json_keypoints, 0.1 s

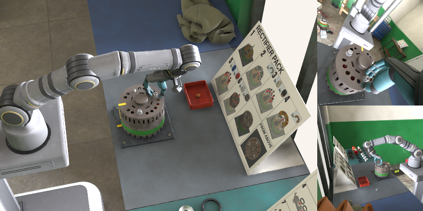R 497 8 132, 0 0 -100, -83 55 0, 21, tips 12 22 104, 20 56 105, 6 56 105. Base. Camera 315 -1001 1279, 12 64 -76, 98 -21 -2
{"arm": {"points": [497.0, 8.1, 251.9, 513.9, -3.2, 131.8, 479.5, 19.7, 131.9], "thumb": [12.3, 22.2, 104.3], "index": [19.8, 56.0, 105.4], "middle": [5.6, 56.3, 105.4]}, "base": [0.0, 0.0, 0.000]}

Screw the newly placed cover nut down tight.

{"arm": {"points": [496.7, 8.5, 252.1, 509.8, -0.4, 132.1, 483.3, 17.3, 132.1], "thumb": [12.3, 27.2, 104.3], "index": [19.8, 50.8, 105.4], "middle": [5.6, 51.1, 105.4]}}
